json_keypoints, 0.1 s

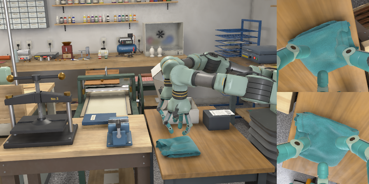R 623 -33 129, 0 15 -99, -99 13 2, 43, tips 0 -30 147, 26 15 147, -26 15 147. L 616 100 128, 0 -13 -99, 99 14 -2, 43, tips 0 30 147, 25 -15 146, -26 -15 146. Base. Camera 849 1255 622, -6 -96 -27, -100 7 -3
{"right": {"points": [622.6, -50.2, 247.9, 654.2, -36.8, 128.7, 591.5, -28.8, 129.7], "thumb": [0.0, -29.5, 146.6], "index": [25.9, 14.6, 146.9], "middle": [-25.5, 14.8, 146.7]}, "left": {"points": [616.4, 116.4, 246.8, 647.3, 105.0, 127.1, 584.8, 96.0, 128.5], "thumb": [0.0, 29.7, 146.7], "index": [25.2, -15.0, 146.1], "middle": [-25.8, -15.0, 146.3]}, "base": [0.0, 0.0, 0.000]}

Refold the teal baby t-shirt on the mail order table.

{"right": {"points": [621.2, -50.5, 248.8, 652.7, -37.0, 129.5, 590.1, -29.0, 130.6], "thumb": [0.0, -29.6, 146.5], "index": [25.2, 14.1, 146.9], "middle": [-24.8, 14.3, 146.7]}, "left": {"points": [615.0, 116.3, 247.7, 645.8, 104.9, 128.0, 583.4, 95.9, 129.4], "thumb": [0.0, 29.8, 146.6], "index": [24.7, -14.6, 146.1], "middle": [-25.8, -15.1, 146.3]}, "base": [13.5, -0.1, 0.011]}
